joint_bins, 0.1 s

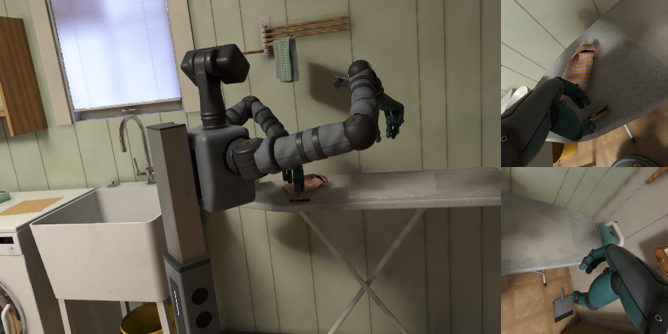R joints 106 56 -73 99 -99 89 -143, 489 -223 1116, 0 0 -100, 100 9 0, 41, tips 15 19 125, 23 75 125, 6 75 125, -10 40 66, -21 39 60. L joints 111 16 -114 123 79 -97 151, 372 74 919, 0 1 -100, -69 -72 -1, 29, tips 15 -25 124, 24 -69 125, 7 -69 125, -10 -40 66, -21 -39 60. Torso joints 693. Camera -455 -1115 1357, 47 86 -22, 86 -50 -12

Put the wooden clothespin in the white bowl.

128 128 128 128 128 128 128 111 128 128 128 128 128 128 128 128 128 128 128 128 128 128 128 128 128 128 128 128 128 129 78 128 128 128 128 128 128 128 128 128 128 128 128 128 128 128 128
